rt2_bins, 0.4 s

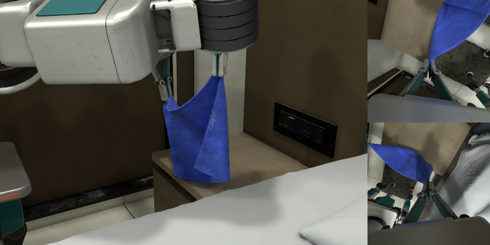R 671 -230 364, 1 0 -100, 62 -79 0, 1. L 676 59 226, 18 -4 -98, -95 -25 -17, 2. Camera 140 -1033 588, 45 82 -35, 88 -48 -1

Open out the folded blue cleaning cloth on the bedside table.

0 118 120 114 128 130 186 255 117 138 146 151 141 115 255
